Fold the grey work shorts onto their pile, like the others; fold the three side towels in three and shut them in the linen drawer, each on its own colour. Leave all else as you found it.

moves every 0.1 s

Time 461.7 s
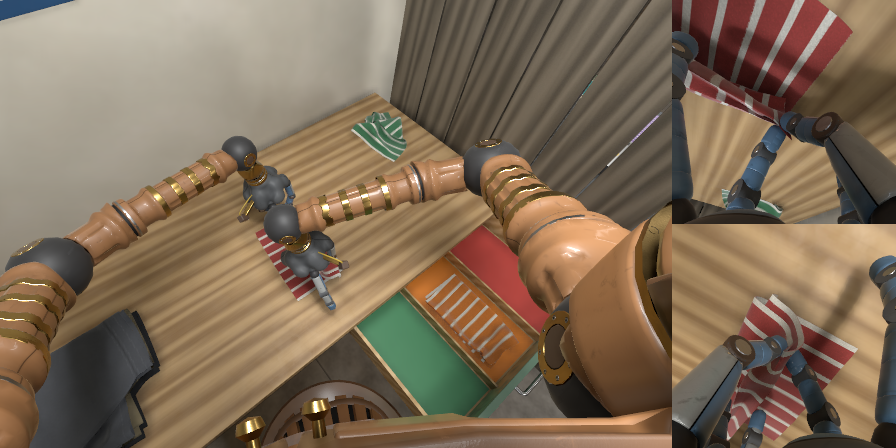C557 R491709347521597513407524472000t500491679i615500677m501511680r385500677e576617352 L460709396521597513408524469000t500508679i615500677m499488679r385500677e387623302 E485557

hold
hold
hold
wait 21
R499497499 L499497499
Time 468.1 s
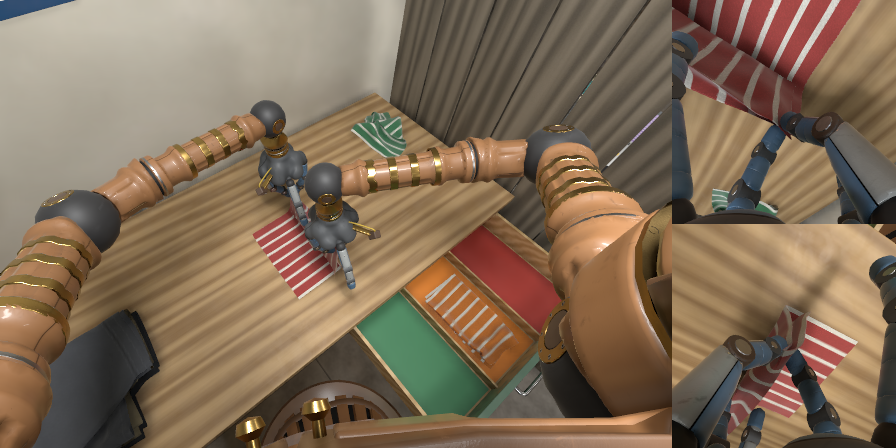C558 R502696356507600505407508465000t500491679i615500677m501511680r385500677e600606349 L469697403507600505408508462000t500508679i615500677m499488679r385500677e401610318 E485557

R508511506500500501500 L507511505
R502510501 L502510501
R500505499
L498500498
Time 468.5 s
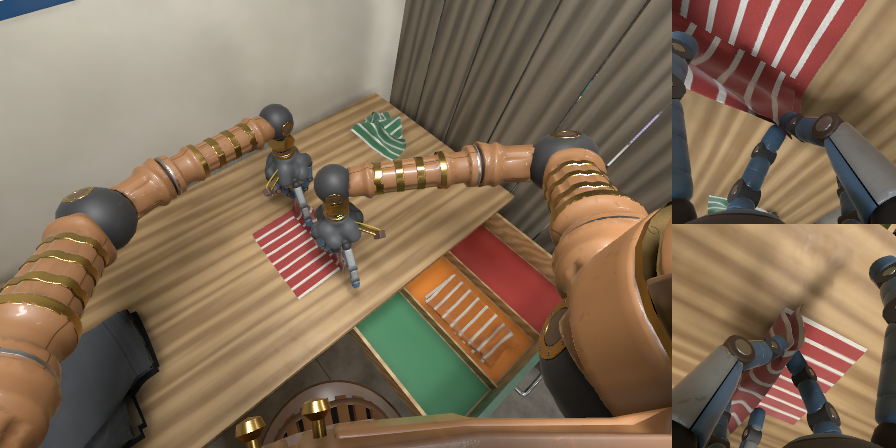C558 R505700358506600504407507465000t500491679i615500677m501511680r385500677e602608347 L471701405506600504408507462000t500508679i615500677m499488679r385500677e405611319 E485557

hold
R500500499
hold
L500499499
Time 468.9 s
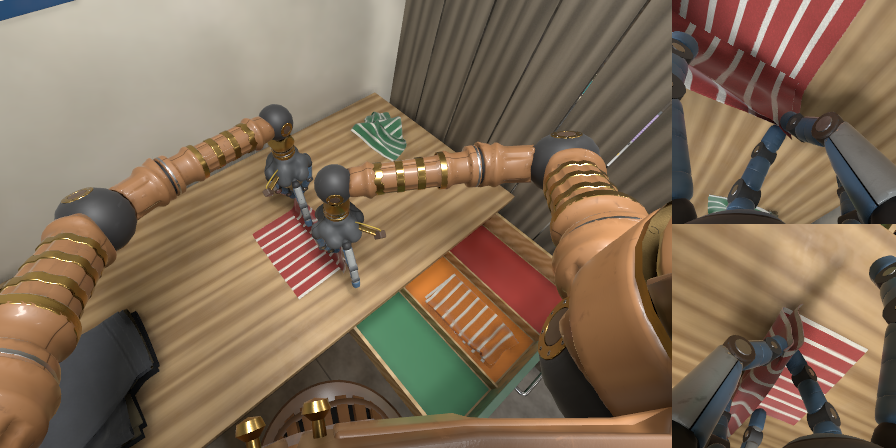C558 R505700358506600505407507465000t500491679i615500677m501511680r385500677e602608347 L471701405506600505408507462000t500508679i615500677m499488679r385500677e405612319 E485557

R498499498
hold
R498499499
R499499499
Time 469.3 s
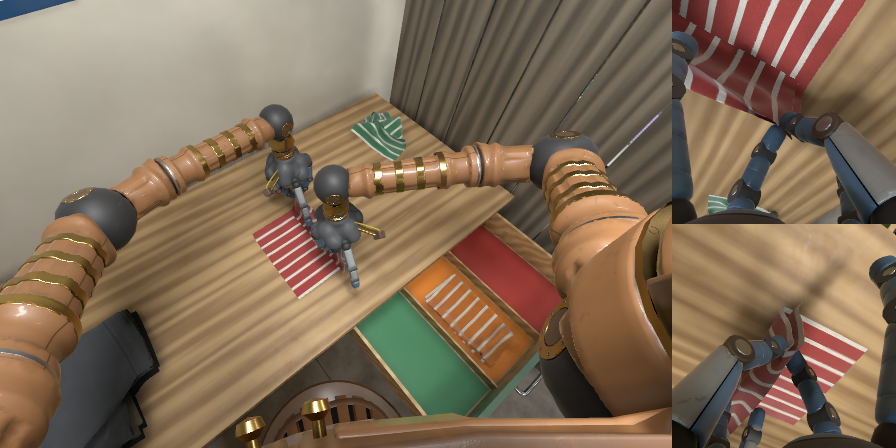C558 R504700358506600505407507465000t500491679i615500677m501511680r385500677e602608348 L471701405506600505408507462000t500508679i615500677m499488679r385500677e405612319 E485557

L499499499
hold
hold
R497499497 L495498497
R494499496500499499500 L492498495501500499500
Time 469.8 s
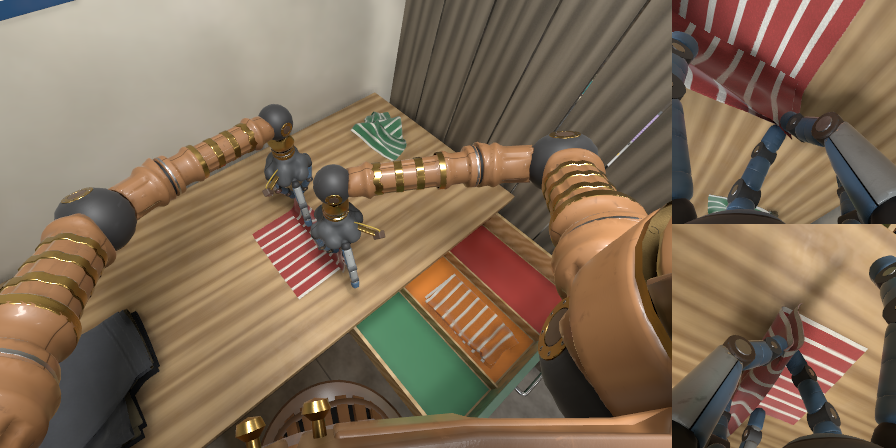C558 R504700357506600504407507465000t500491679i615500677m501511680r385500677e602608348 L470701405506600505408507462000t500508679i615500677m499488679r385500677e405612319 E485557

R491499494501499498500 L488499493501500498500
R489500493502499498500 L485499492501500498500
R489500492502499498500 L484499492501499498500
R489500492502499497500 L485499493501499498500
